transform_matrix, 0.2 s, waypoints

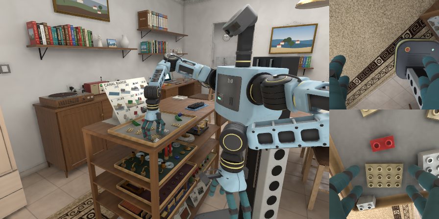R 422 -164 32, 0 0 -100, -83 -56 0, 72, tips 19 -44 131, 19 44 131, -19 44 131, -19 -44 131. L 283 343 -1, 0 0 -100, 0 -100 0, 112, tips 19 66 131, 19 -66 131, -19 -66 131, -19 66 131. Base. Camera 544 734 421, -19 -94 -27, -98 20 -2
right matrix: 0.559 -0.829 -0.004 0.422 -0.829 -0.559 0.000 -0.164 -0.003 0.003 -1.000 0.032; gripper: 0.072; thumb: 0.019 -0.044 0.131; index: 0.019 0.044 0.131; middle: -0.019 0.044 0.131; ring: -0.019 -0.044 0.131
left matrix: 1.000 0.001 0.000 0.283 0.001 -1.000 0.002 0.343 0.000 -0.002 -1.000 -0.001; gripper: 0.112; thumb: 0.019 0.066 0.131; index: 0.019 -0.066 0.131; middle: -0.019 -0.066 0.131; ring: -0.019 0.066 0.131
base: 0.000 0.000 0.000

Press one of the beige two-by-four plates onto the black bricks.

right matrix: 0.552 -0.834 -0.001 0.423 -0.834 -0.552 0.009 -0.165 -0.008 -0.004 -1.000 0.020; index: 0.019 0.043 0.131; ring: -0.019 -0.043 0.131
left matrix: 1.000 0.000 -0.001 0.283 0.000 -1.000 0.000 0.342 -0.001 0.000 -1.000 -0.001
